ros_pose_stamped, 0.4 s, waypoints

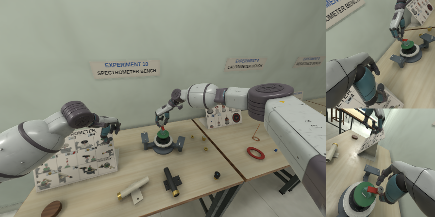R 803 -108 1055, -1 0 -100, 16 99 -1, 7, tips 8 40 153, 36 78 155, 9 56 87. L 642 196 1117, 1 0 -100, -94 34 -1, 18, tips 24 -31 133, 25 -86 135, 9 -54 93. Base. Head -9 29. Camera 141 -14 1558, 87 -13 -48, -15 -99 0
right_pose: {position: {x: 0.8034, y: -0.1079, z: 1.0550}, orientation: {x: -0.081, y: -0.997, z: 0.002, w: 0.004}}
right_gripper: {position: 0.0067}
right_thumb: {thumb_x: 0.0084, thumb_y: 0.0398, thumb_z: 0.1530}
right_index: {index_x: 0.0365, index_y: 0.0783, index_z: 0.1547}
right_middle: {middle_x: 0.0089, middle_y: 0.0555, middle_z: 0.0867}
left_pose: {position: {x: 0.6421, y: 0.1963, z: 1.1171}, orientation: {x: -0.576, y: 0.818, z: -0.002, w: 0.002}}
left_gripper: {position: 0.0183}
left_thumb: {thumb_x: 0.0239, thumb_y: -0.0312, thumb_z: 0.1332}
left_index: {index_x: 0.0253, index_y: -0.0856, index_z: 0.1355}
left_middle: {middle_x: 0.0089, middle_y: -0.0542, middle_z: 0.0933}
base: {forward: 0.0000, left: 0.0000, turn_left: 0.000}
head: {pan: -0.150, tilt: 0.503}

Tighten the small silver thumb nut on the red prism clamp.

right_pose: {position: {x: 0.8042, y: -0.1078, z: 1.0561}, orientation: {x: -0.087, y: -0.996, z: 0.002, w: 0.002}}
right_gripper: {position: 0.0000}
right_thumb: {thumb_x: 0.0122, thumb_y: 0.0544, thumb_z: 0.1521}
right_index: {index_x: 0.0338, index_y: 0.0639, index_z: 0.1525}
right_middle: {middle_x: 0.0089, middle_y: 0.0555, middle_z: 0.0859}
left_pose: {position: {x: 0.6417, y: 0.1962, z: 1.1172}, orientation: {x: -0.576, y: 0.818, z: -0.002, w: 0.002}}
left_gripper: {position: 0.0190}
left_thumb: {thumb_x: 0.0239, thumb_y: -0.0311, thumb_z: 0.1332}
left_index: {index_x: 0.0252, index_y: -0.0859, index_z: 0.1354}
left_middle: {middle_x: 0.0089, middle_y: -0.0543, middle_z: 0.0933}
base: {forward: 0.0002, left: 0.0001, turn_left: 0.000}
head: {pan: -0.152, tilt: 0.503}
